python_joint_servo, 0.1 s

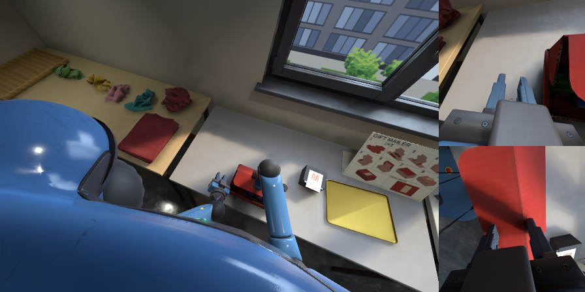R joints -31 2 104 -4 -100 -61, 426 -24 971, 14 0 -99, 99 2 14, 52. L joints -40 -25 100 -63 -55 62, 395 165 917, 81 28 -52, 8 -92 -37, 24. Torso joints 834. Base. Camera 93 30 1746, 48 23 -85, 43 -90 0
right.servo_j([-0.546, 0.043, 1.817, -0.073, -1.737, -1.059])
right.gripper.move(0.052)
left.servo_j([-0.695, -0.441, 1.738, -1.095, -0.966, 1.087])
left.gripper.move(0.024)
torso.move(0.834)
base.move(0.000, 0.000, 0.000)

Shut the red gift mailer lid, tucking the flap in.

right.servo_j([-0.549, 0.036, 1.811, -0.073, -1.725, -1.055])
left.servo_j([-0.595, -0.401, 1.783, -0.935, -0.997, 0.836])
